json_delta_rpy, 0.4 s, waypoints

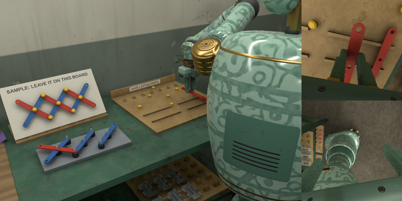R 344 -202 332, 0 0 -100, 0 -100 0, 110. L 347 448 81, 0 0 -100, 93 -37 0, 19. Base. Camera -804 -140 628, 74 53 -42, 57 -82 -3

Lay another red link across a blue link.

{"right": {"position": {"x": -0.6, "y": 0.8, "z": 0.2}, "rotation": {"roll": 0.0, "pitch": -0.1, "yaw": 0.0}}, "left": {"position": {"x": -153.6, "y": 50.9, "z": 9.2}, "rotation": {"roll": -0.1, "pitch": 0.3, "yaw": 9.7}, "grip": 0.13}}
